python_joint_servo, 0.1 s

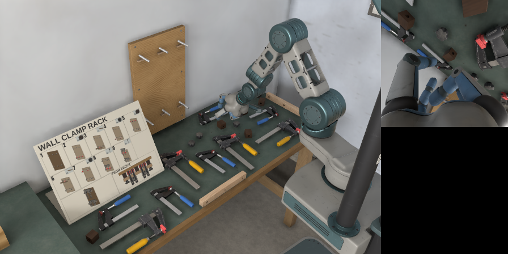R joints 9 -15 35 128 3 -19 -85, 676 1 90, 59 0 -81, -1 100 0, 55, tips 0 -37 157, -23 0 98, 0 37 157, -41 0 157. Torso joints 557. Base. Camera -412 940 1119, 65 -45 -61, -57 -82 0
arm.servo_j([0.156, -0.257, 0.605, 2.235, 0.058, -0.331, -1.481])
arm.gripper.move(0.055)
arm.move_thumb(0.000, -0.037, 0.157)
arm.move_index(-0.023, 0.000, 0.098)
arm.move_middle(0.000, 0.037, 0.157)
arm.move_ring(-0.041, 0.000, 0.157)
torso.move(0.557)
base.move(0.000, 0.000, 0.000)

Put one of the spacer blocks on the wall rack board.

arm.servo_j([0.159, -0.253, 0.683, 2.193, 0.057, -0.377, -1.480])
arm.move_ring(-0.041, 0.000, 0.158)
